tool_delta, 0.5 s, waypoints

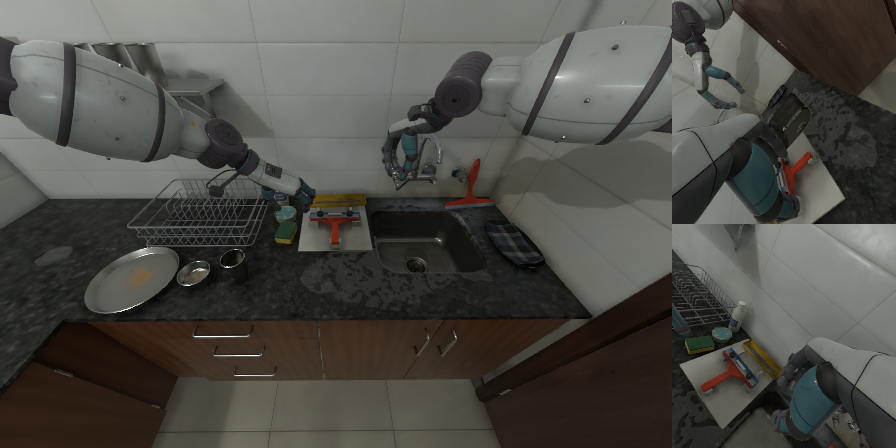R 176 310 581, 0 100 0, -36 0 93, 38, tips 21 29 153, 34 87 154, 9 87 154. L -134 410 533, 4 94 34, -100 4 0, 62, tips 21 -17 153, 30 -99 154, 6 -99 154. Base. Head 0 42. Camera 645, 0 67 74, 100 0 0

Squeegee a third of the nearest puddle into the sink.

done
